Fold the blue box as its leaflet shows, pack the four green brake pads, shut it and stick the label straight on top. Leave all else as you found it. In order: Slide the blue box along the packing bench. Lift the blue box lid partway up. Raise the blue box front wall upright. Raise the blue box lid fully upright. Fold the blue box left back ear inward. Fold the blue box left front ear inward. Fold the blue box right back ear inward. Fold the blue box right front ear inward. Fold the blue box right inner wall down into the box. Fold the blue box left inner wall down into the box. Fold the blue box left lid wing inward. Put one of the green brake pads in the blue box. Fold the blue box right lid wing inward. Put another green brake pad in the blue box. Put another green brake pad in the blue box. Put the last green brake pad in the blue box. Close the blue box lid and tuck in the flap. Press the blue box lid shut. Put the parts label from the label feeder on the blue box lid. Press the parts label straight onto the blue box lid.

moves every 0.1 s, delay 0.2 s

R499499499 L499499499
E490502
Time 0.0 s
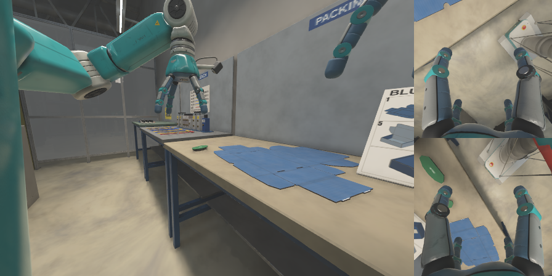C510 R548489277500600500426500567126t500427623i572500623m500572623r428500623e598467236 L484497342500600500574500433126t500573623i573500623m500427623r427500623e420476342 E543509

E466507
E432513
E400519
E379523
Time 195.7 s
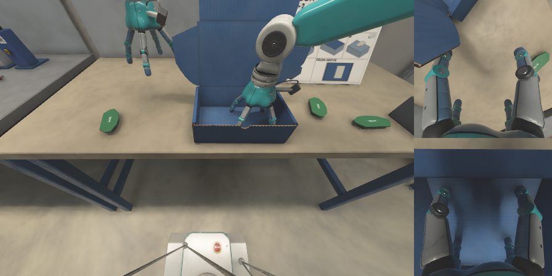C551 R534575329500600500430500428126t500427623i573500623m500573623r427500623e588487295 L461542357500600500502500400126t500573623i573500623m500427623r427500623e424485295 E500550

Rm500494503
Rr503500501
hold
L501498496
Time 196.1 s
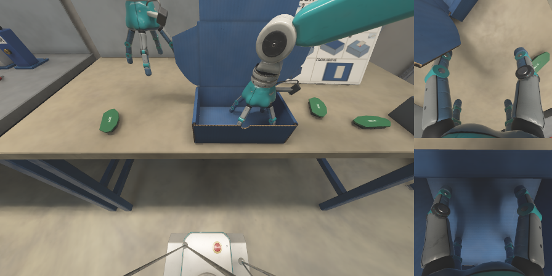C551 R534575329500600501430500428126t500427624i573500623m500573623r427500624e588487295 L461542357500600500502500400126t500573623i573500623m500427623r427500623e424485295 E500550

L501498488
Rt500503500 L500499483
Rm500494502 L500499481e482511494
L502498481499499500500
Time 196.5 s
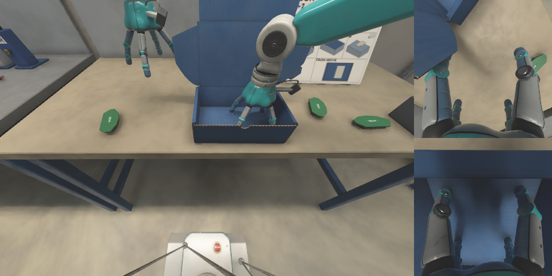C551 R534575329500600501430500428126t500427624i573500623m500573623r427500623e588487295 L461541354500600500502500400126t500573623i573500623m500427623r427500623e421486294 E500550

Rr503500500 L504499482499498500500
Rt500503501 L506499482500498500500
L509498482500497500500i501500499
L510498483499496500500i503500499
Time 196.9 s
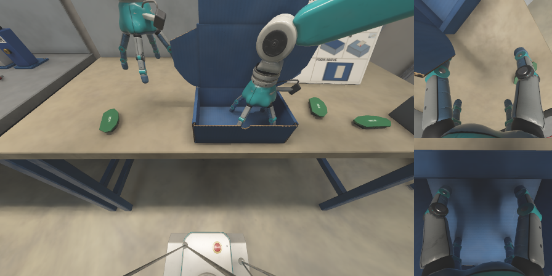C551 R534575329500600500430500428126t500427623i573500623m500573623r427500623e588487295 L462541345500600500504500400126t500573623i571500624m500427623r427500623e415490292 E500550

Rt500503502 L512499485499496499500i505500498
Rr504500502 L515499486500496499500i507500498
L517498487500495500500i508500497
Ri492500503 L518498489500494500500i509500496
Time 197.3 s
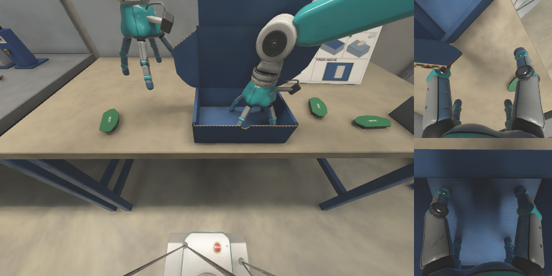C551 R534575329500600500430500428126t500427623i573500623m500573623r427500622e588487295 L466541339500600500511500401126t500573623i568500625m500427623r427500623e413492290 E500550

L518499491500493500500i510500496
L519499493499492500500i510500496
Rm500494502 L520499496499492500500i509500496e516505501
L521499499500491499500i508500496
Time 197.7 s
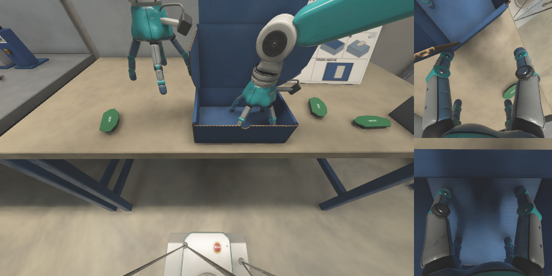C551 R534575329500600500430500428126t500427623i573500623m500573623r427500623e588487295 L473541334500600500521500402126t500573623i571500624m500427623r427500623e415494290 E500550

Rt500503501r503500502 L521499500500491500500
L520498503500491500500
Ri491500503 L521498506500490500500
L518499510500489500500
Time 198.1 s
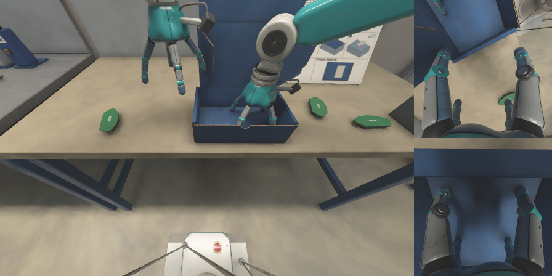C551 R534574329500600500430500428126t500427623i573500623m500573623r427500623e588487295 L482541333500600500534500406126t500573623i574500623m500427623r427500623e422495291 E500550

L516499512500488500500i504500498
Rr504500501 L511498511501490500500
hold
L501499502i503500499
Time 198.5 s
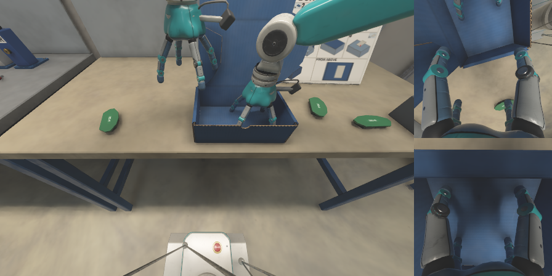C551 R534574329500600500430500428126t500427623i573500623m500573623r427500623e588487295 L489541337500600499549499413126t500573623i575500622m500427623r427500623e432493293 E500550

hold
Li502500499
Li501500499
hold
L501499503500498500500i501500500
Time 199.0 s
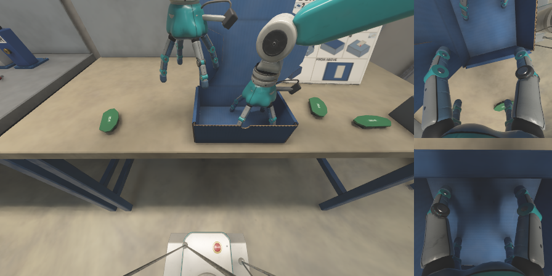C551 R534574329500600500430500428126t500427623i573500623m500573623r427500623e588487295 L489541338500600500551500414126t500573623i575500622m500427623r427500623e433493293 E500550

L502499506500496500500i501500500
L503498506i500500501
Rt500503500 L502498504500498500500
Li500500499
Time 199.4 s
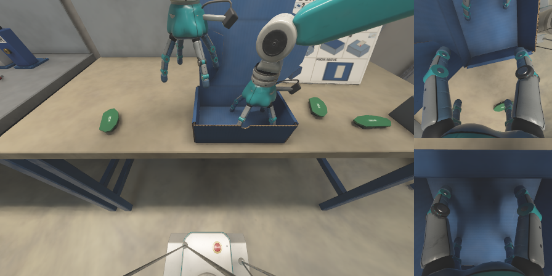C551 R534574329500600500430500428126t500427623i573500623m500573623r427500623e588487295 L490541339500600500553500415126t500573623i575500622m500427623r427500623e434492293 E500550

Li500500499
Rt500503501
hold
Rt500503502
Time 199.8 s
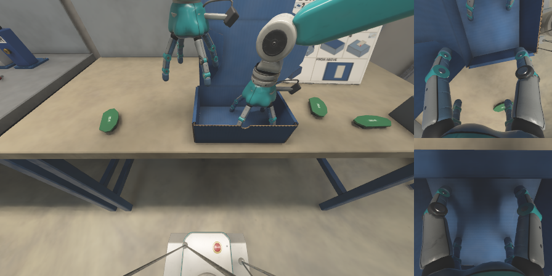C551 R534574329500600500430500428126t500427622i573500623m500573623r427500623e588487295 L490541340500600500554500416126t500573623i572500623m500427623r427500623e435492293 E500550

Rr504500502 L497499496500503500500
Ri491500504 L492499489500509500500
L486500486500512500500
L481499489499513500500i502500500
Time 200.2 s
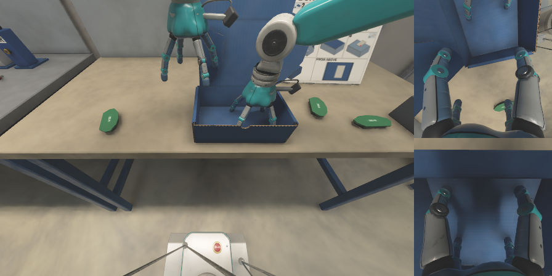C551 R534574329500600500430500428126t500427623i573500623m500573623r427500623e588487295 L489541338500600500551500414126t500573623i572500623m500427623r427500623e434492293 E500550

L478499493499514500500e477505496
L477499497500514500500
L476500500500513500500
Ri491500502 L475500502500512501500i499500500
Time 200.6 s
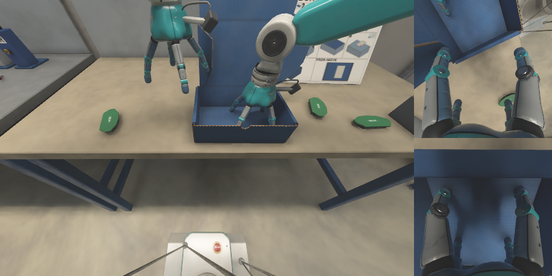C551 R534575329500600500430500428126t500428623i573500624m500573623r427500623e588487295 L480541334501600500532500405126t500573623i574500623m500427623r427500623e423495291 E500550

L475500503500511501500
Rt500502501 L475500504499511500500i499500500
Rr504500501 L475502502499512500500
L475507497500513500500
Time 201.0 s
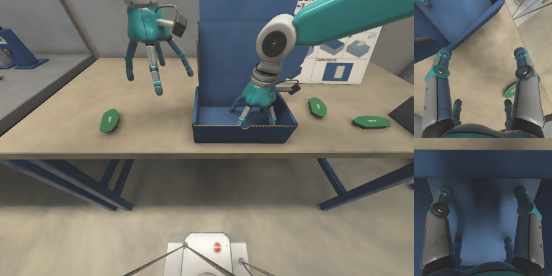C551 R534575329500600500430500428126t500427623i573500623m500573623r427500623e588487295 L469542334500600500515500401126t500573623i573500623m500427623r427500623e414494290 E500550

L475511494500514500500e477507489
L474511493500515500500
L473510493500515500500
L474510493500515500500
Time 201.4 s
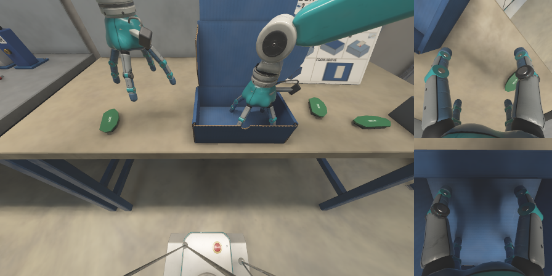C551 R534575329500600500430500428126t500427623i573500623m500573623r427500623e588487295 L458545333501600500494500400126t500573623i573500623m500427623r427500623e404495286 E500550

L474511494500514500500
Ri491500504 L471512494500513500500
L469512495500512500500
L467514495500511501500
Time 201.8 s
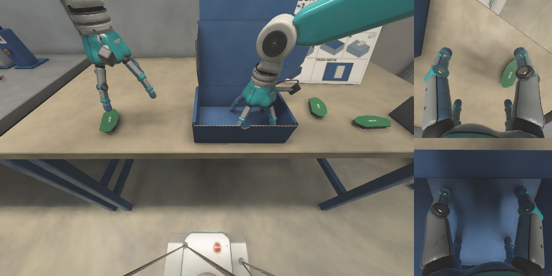C551 R534575329500600500430500428126t500427623i573500623m500573623r427500623e588487295 L446551329501600500472500404126t500573623i573500623m500427623r427500623e394496281 E500550

L466514495500511501500
L466513495499511500500e481502483
Rm500495503 L474509497499509500500
L488504499500504500500
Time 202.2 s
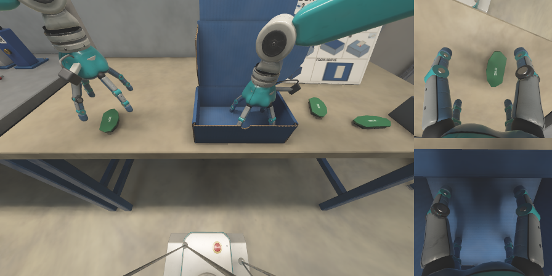C551 R534575329500600500430500428126t500427623i573500624m500573623r427500623e588487295 L431557327500600500455500411126t500573623i573500623m500427623r427500623e384496274 E500550

Ri492500503
hold
Rr503500502
Rm500494501
Ri492500502
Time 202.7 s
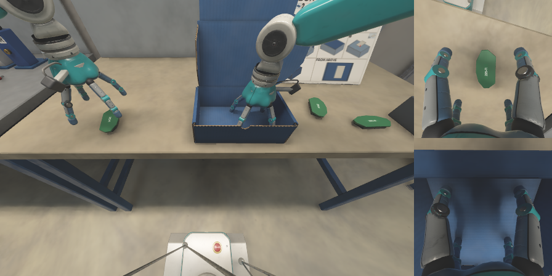C551 R534575329500600500430500428126t500427623i573500624m500573624r427500623e588487295 L426559326500600500450500413126t500573623i573500623m500427623r427500623e381496271 E500550

Rm500495501 L500502501t500491500i491500500m500509500r509500500
L499509502500499500500t500488500i488500500m500513500r513500500
L498515503500498500500t500490499i489500500m500512500r512500500
L498516503500497500500t500493500i496500500m500504500r504500500
L499516503500497500500t500497500i499500500
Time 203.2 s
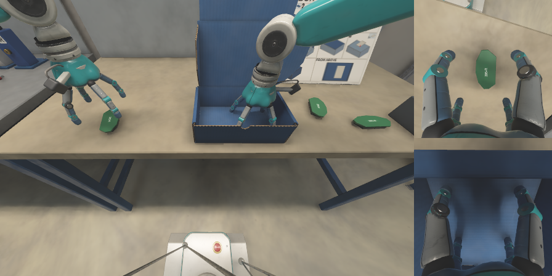C551 R534575329500600500430500428126t500427623i573500623m500572623r427500624e588487295 L426561326500600500451500413116t500565624i565500624m500435623r436500623e381497271 E500550

L499515503500498500500t500498501i489500501m500512501r512500501
Ri492500503r504500501 L499515502500498500500t500503500i498500500m500503500r503500500
L499516501t500498500i495500500m500505500r505500500
L500512501t500485500i481500499m500518499r519500499
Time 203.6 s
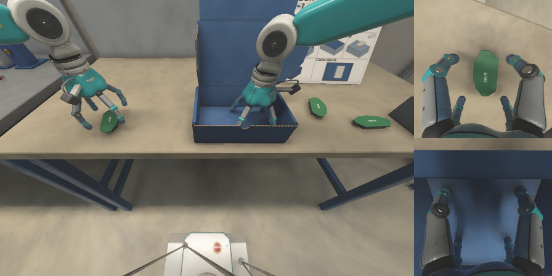C551 R534575329500600500430500428126t500427623i573500623m500573623r427500624e588487295 L425569328500600500454500411103t500559624i558500624m500442624r442500624e383500270 E500550

L500505500t500498500i497500500m500502500r502500500
Lt500503499i507500499m500492499r492500499
Rr503500501 Lr486500499
Lr492500499
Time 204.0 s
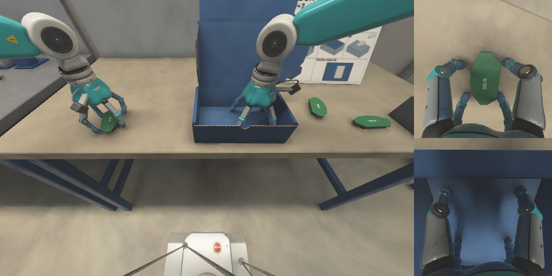C551 R534575329500600500430500428126t500427623i573500623m500573623r427500623e588487295 L425574328500600500455500411083t500551624i546500624m500455624r455500624e385502270 E500550

Rt500502500 Lr497500500
Lt500490500i495500500m500505500r505500500
Ri492500504 Lt500491500
Lt500495500i495500500m500506500r505500500
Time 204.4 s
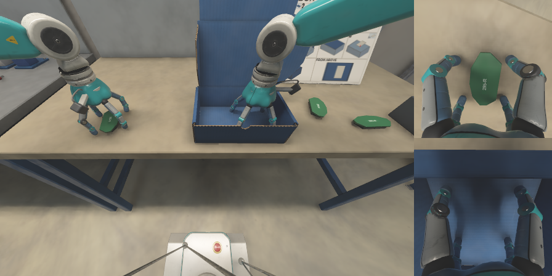C551 R534575329500600500430500428126t500427623i573500623m500573623r427500623e588487295 L425574328500600500455500411101t500557623i557500623m500443623r442500623e385502270 E500550

Li495500500m500505500r505500500
Rt500502501 Lt500501500i495500500m500505500r505500500
Li495500500m500505500r505500500
Ri492500502 Lt500498500i495500500m500505500r505500500
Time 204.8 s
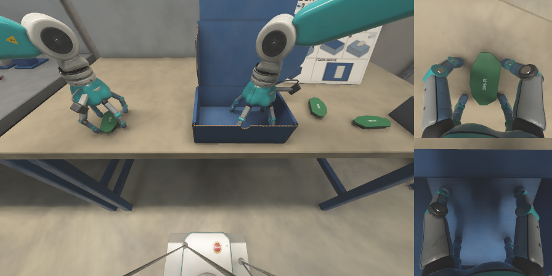C551 R534575329500600500430500428126t500427623i573500624m500572623r427500623e588487295 L425574328501600500455500411087t500550623i551500623m500449623r448500623e385502270 E500550

Lt500497500i495500500m500505500r505500500
Rt500502501m500496502 Lt500496500i495500500m500505500r505500500
Lt500496500i495500500m500505500r505500500
Lt500501500i495500500m500505500r505500500
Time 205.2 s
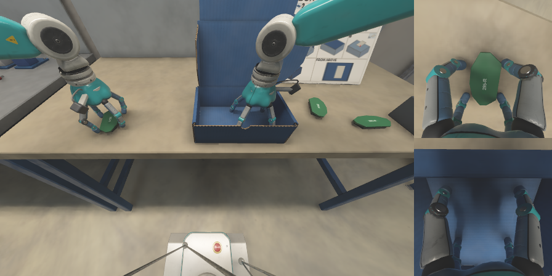C551 R534575329500600500430500428126t500427623i573500623m500573623r427500623e588487295 L425574328500600500455500411080t500548623i545500623m500455623r454500623e385502270 E500550

Li495500500m500505500r505500500
Rt500502502 Li495500500m500505500r500500501
Rt500503502 Li495500500m500500501r499500500
Li495500500m500499500
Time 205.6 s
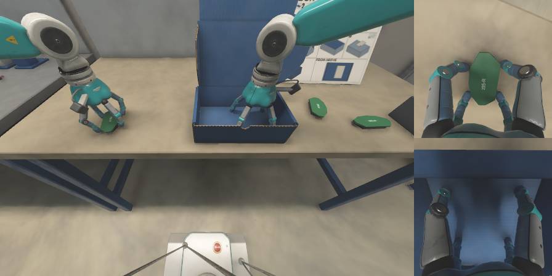C551 R534575329500600500430500428126t500427623i573500623m500573623r427500623e588487295 L425574328500600500455500411074t500548623i540500623m500460623r458500623e385502270 E500550

Lt500498499i497500499m500504499r504500499
Rt500503501 Lt500486499i482500495m500520495r521500496
Rr503500502 Lt500475495i468500487m500534487r535500488
R502504497 L501493500t500471492i463500481m500539482r540500483
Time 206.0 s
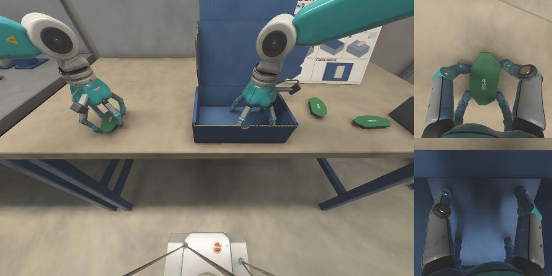C551 R534575329500600500430500428126t500427624i573500623m500573623r427500623e588487295 L425574328501600500455500411074t500548623i536500623m500461623r457500623e385502270 E500550

R502493497 L502479500i463500481
R502483498t500502500 L506468499t500476492i463500480m500536482r537500483
R501474499t500500499i499500501m500499500r501500500 L514467496500501500500i464500482
R500472498t500498499i505500498m500502499r498500499 L521471494500503500500
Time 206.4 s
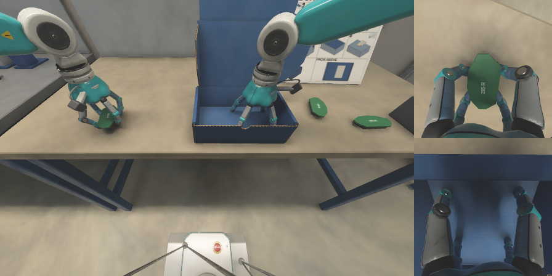C551 R534574328500600500430500428126t500429624i569500625m500571624r428500624e589486294 L425571327501600500455500411055t500537622i530500621m500469622r466500622e384501270 E500550

R501472499i506500498m500503499 L524474494
R502474499t500498500i505500498m500503499r498500499 L525476494500502500500e509498508
R502473499 L526476493500503500500
R504475498 L528479493500503500500
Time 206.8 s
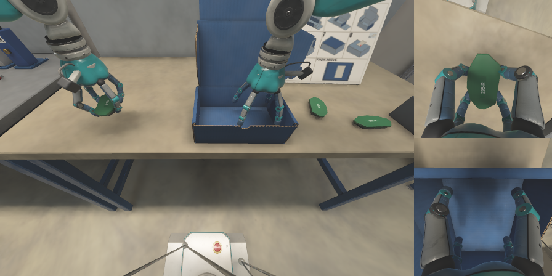C551 R535563328500600500430500428126t500428623i570500624m500571624r428500624e592479295 L433559326500600500453500412054t500536622i530500622m500469622r466500622e384496273 E500550

R511483498 L531488493500502500500i464499481m501536481r536499484
R517489498500501500500e514490496 L534494494500502500500i464499481m501536481r536499484
R523494498 L535496494500503500500i464498481m501536481r536498484
R525496498500502500500 L534495493500503500500i464498481m501536481r536498484
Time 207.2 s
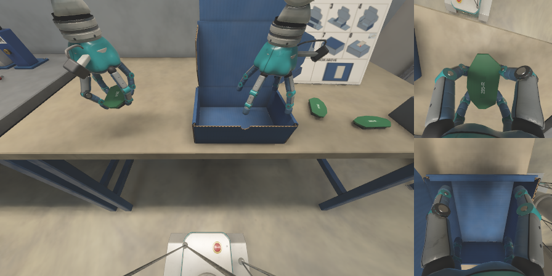C551 R537554328500600500430500428126t500427623i572500623m500572624r428500623e597474295 L446551323500600500449500414054t500536622i530500622m500469622r466500622e389496277 E500550

R526498498 L534496492500502500500i464498481m501536481r536498484
R526498498500502500500 L534496493500502500500i464498481m502536481r536498484
R526498499 L533497494500502500500i464498481m502536481r536498484e525506509
R526497500500503500500 L533497494500503500500i464498481m502536481r536498484
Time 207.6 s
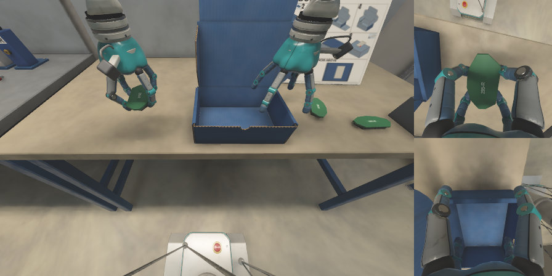C551 R548552328500600500429500430126t500427623i572500623m500572624r427500623e605471292 L461551321500600500446500416054t500536622i530500622m500469622r466500622e399498283 E500550

R525496502500505500500e514494492 L534497495501503500500i464497481m502536481r536497484
R524496504500507500500 L534497496501503500500i464497481m502536481r536497484
R524496505500508500500 L534497497500503499500i464497481m502536481r536497484
R525496506500509500500 L534498499500503499500i464497481m502536481r536497484
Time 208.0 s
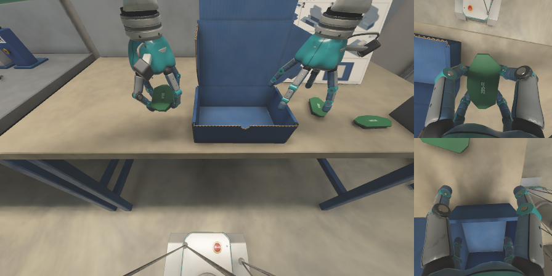C551 R559551328500600500425500434126t500427623i572500623m500572624r427500623e612469287 L476550319500600500443500418054t500536622i530500622m500469622r466500622e411499287 E500550

R525496505500509500500 L534498499500503500500i464497481m502536481r536497484
R524496505500508500500 L534498499500503500500t500478493i464497481m502536481r536497484
R524495506500508499500 L533499503500503500500i464497481m502536481r536496484e534499501
R524495506500508499500 L532500507501503500500i464497481m502536481r536496484
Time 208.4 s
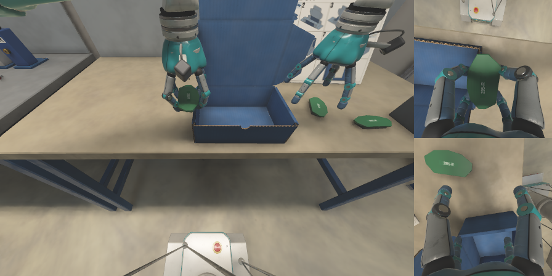C551 R570550331500600500417500444126t500427623i572500623m500572624r427500623e618468284 L491550319500600500439500421054t500536622i530500622m500469622r466500622e424498290 E500550

R522496507500509500500 L531501511501503500500i464496481m503536481r536496484
R519496509500510500500 L528505514i464496481m503536481r536496484
R515495513500510500500 L520513514500501499500i464496481m503536481r536496484
R511495516500511500500 L511521512i464496481m503536481r536496484
